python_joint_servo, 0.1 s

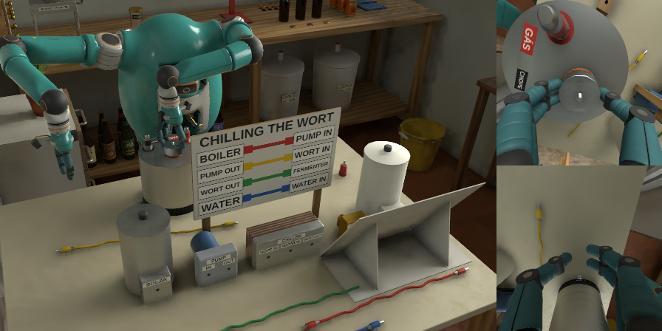R joints 79 98 -79 105 -78 77 18, 391 -453 973, 0 0 -100, -100 -9 0, 21, tips 0 -20 146, 12 19 147, -12 18 146. L joints 109 15 -80 76 -78 85 104, 404 -128 1001, 0 0 -100, 93 37 0, 51, tips 0 36 145, 12 -33 146, -12 -33 146. Torso joints 486. Base. Camera 1815 -509 1877, -76 35 -55, 40 91 2
right.servo_j([1.380, 1.718, -1.381, 1.827, -1.367, 1.346, 0.307])
right.gripper.move(0.021)
right.move_thumb(0.000, -0.020, 0.146)
right.move_index(0.012, 0.019, 0.147)
right.move_middle(-0.012, 0.018, 0.146)
left.servo_j([1.901, 0.258, -1.403, 1.323, -1.362, 1.478, 1.816])
left.gripper.move(0.051)
left.move_thumb(0.000, 0.036, 0.145)
left.move_index(0.012, -0.033, 0.146)
left.move_middle(-0.012, -0.033, 0.146)
torso.move(0.486)
base.move(0.000, 0.000, 0.000)

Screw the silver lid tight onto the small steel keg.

right.servo_j([1.379, 1.718, -1.382, 1.827, -1.367, 1.345, 0.307])
right.move_thumb(0.000, -0.020, 0.145)
left.servo_j([1.882, 0.255, -1.378, 1.323, -1.387, 1.498, 1.357])
left.gripper.move(0.036)
left.move_thumb(0.000, 0.020, 0.142)
left.move_index(0.012, -0.022, 0.144)
left.move_middle(-0.012, -0.022, 0.144)
